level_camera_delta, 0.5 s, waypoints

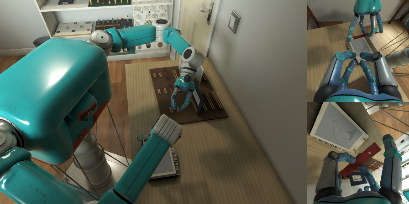R 20 632 393, -7 89 45, -6 -45 89, 17, tips 0 -16 111, 76 0 122, 0 14 112, -76 0 122. L 97 582 499, -30 61 -74, -73 -64 -23, 17, tips 0 15 123, 15 0 122, 0 -15 123, -15 0 123. Base. Camera 1549, 0 74 67, 100 0 0

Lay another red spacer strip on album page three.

R496579584449491491485t500505497i500500500m500491494r500500500 L544507640518535474506t500503500i504500501m500497500r497500500 B500500500
